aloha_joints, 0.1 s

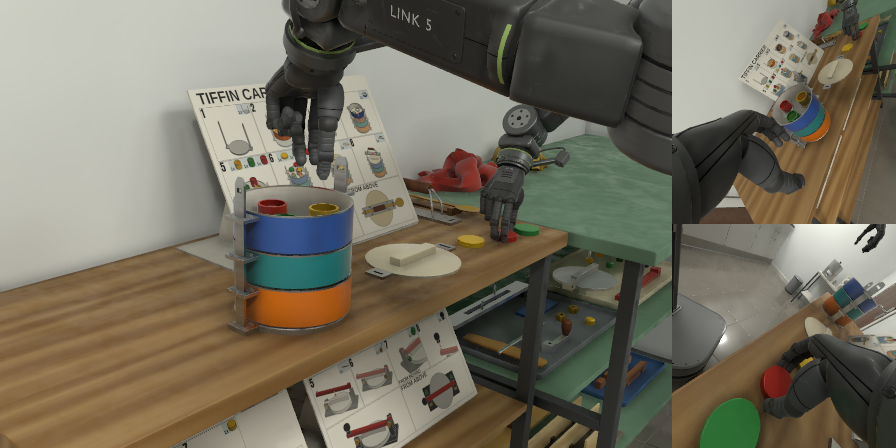R joints 20 87 -65 101 134 -35 -99, 320 -379 12, 1 2 -100, 32 95 2, 42, tips 13 9 104, 20 63 105, 5 64 105, -9 34 55, -18 33 49. L joints 66 58 -57 97 96 -70 -28, 531 232 254, 0 0 -100, -48 88 1, 46, tips 13 -10 105, 20 -69 105, 6 -69 105, -8 -34 56, -18 -33 50. Torso joints 790. Base. Camera 366 941 414, 19 -94 -29, -98 -21 3
[1.154, 1.020, -1.002, 1.702, 1.673, -1.226, -0.490, 0.57, 0.013, -0.010, 0.105, 0.020, -0.069, 0.105, 0.006, -0.069, 0.105, -0.008, -0.034, 0.056, -0.018, -0.033, 0.050, 0.342, 1.523, -1.143, 1.757, 2.338, -0.615, -1.728, 0.52, 0.013, 0.009, 0.104, 0.020, 0.063, 0.105, 0.005, 0.064, 0.105, -0.009, 0.034, 0.055, -0.018, 0.033, 0.049, 0.790, 0.000, 0.000, 0.000]

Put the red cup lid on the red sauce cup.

[1.154, 1.021, -1.002, 1.702, 1.673, -1.226, -0.490, 0.57, 0.013, -0.010, 0.105, 0.020, -0.069, 0.105, 0.006, -0.069, 0.105, -0.008, -0.034, 0.056, -0.017, -0.033, 0.050, 0.342, 1.534, -1.140, 1.765, 2.349, -0.619, -1.732, 0.32, 0.014, 0.032, 0.100, 0.019, 0.053, 0.103, 0.005, 0.054, 0.102, -0.009, 0.034, 0.052, -0.017, 0.033, 0.048, 0.790, 0.000, 0.000, 0.000]
